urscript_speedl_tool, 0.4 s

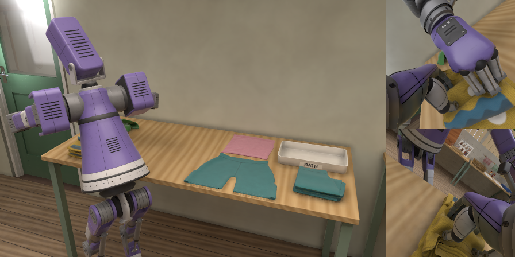R -544 794 1742, 0 100 0, -37 0 -93, 35, tips 15 19 124, 21 69 125, 4 69 125, -12 65 122. L -630 794 1779, 0 100 1, -37 1 -93, 34, tips 15 -22 124, 21 -71 126, 4 -70 125, -13 -64 122. Base. Camera 879, -1 39 92, 100 1 0

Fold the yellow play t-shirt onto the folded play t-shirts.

speedl(in_tool([-0.001, 0.039, -0.002, 0.00, 0.00, 0.00]), a=5) # right
rq_move(165) # right
set_thumb([0.000, 0.000, 0.000]) # right
set_index([0.000, 0.000, 0.000]) # right
set_middle([0.000, 0.000, 0.000]) # right
set_ring([0.000, 0.000, 0.000]) # right
speedl(in_tool([0.000, 0.042, -0.003, 0.00, 0.00, 0.00]), a=5) # left
rq_move(166) # left
set_thumb([0.000, 0.000, 0.000]) # left
set_index([0.000, 0.000, 0.000]) # left
set_middle([0.000, 0.000, 0.000]) # left
set_ring([0.000, 0.000, 0.000]) # left
set_base([0.000, 0.000, 0.000])
